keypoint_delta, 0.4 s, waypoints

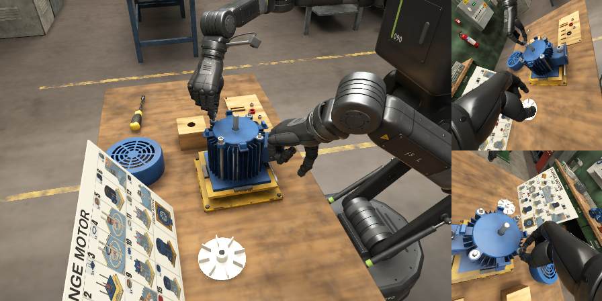R -42 492 754, 0 100 0, -32 0 -95, 2, tips 16 34 124, 17 57 126, 6 45 63, -10 43 56, -22 42 51. L 125 460 508, 0 100 0, 72 0 -69, 22, tips 15 -21 124, 15 -72 125, 6 -44 74, -10 -40 66, -21 -39 59. Base. Camera 702, -1 64 77, 100 1 0

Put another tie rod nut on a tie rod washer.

R501503500498499496501499505t502511497i501489496m500500500r500500500l500500500 L500500500497500503503500497t500500500i500499500m500500500r500500500l500500500 B500500500
